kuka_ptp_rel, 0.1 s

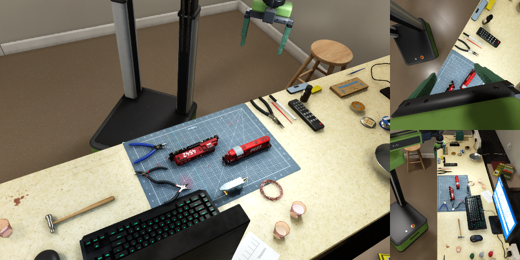R joints -72 53 0 -90 72, 224 545 306, 0 0 -100, 0 100 0, 110. Torso joints 822. Camera 1092 561 829, -64 -15 -75, -30 95 7

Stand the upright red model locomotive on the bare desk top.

PTP_REL {A1 0.39, A2 2.2, A3 0.00, A4 0.00, A5 0.67}
GRIP(104.0)
